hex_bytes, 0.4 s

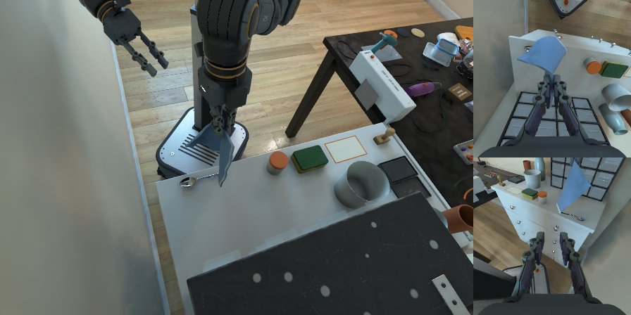R -151 483 525, 71 42 -56, -61 -1 -79, 29. L 26 423 297, 5 100 -8, 87 0 50, 4. Camera 1450, 11 87 47, 99 -13 0

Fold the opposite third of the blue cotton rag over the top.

7FF7F3773800800800B985F161B82880B79591AF0D
